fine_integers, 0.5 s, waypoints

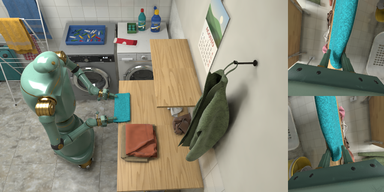R 478 -110 863, 95 25 -17, 16 5 99, 34. L 480 121 863, 95 -25 -18, -17 5 -98, 34. Base. Camera 615 -1070 2450, 6 60 -80, 100 -6 3
47773,-11000,86282,11778,15428,12935,3384,47958,12139,86274,-11839,15459,-12924,3363,0,0,0

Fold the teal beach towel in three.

48419,-11016,86071,11858,15410,12983,559,48478,12158,85998,-11838,15464,-12923,625,-43,-2,-1
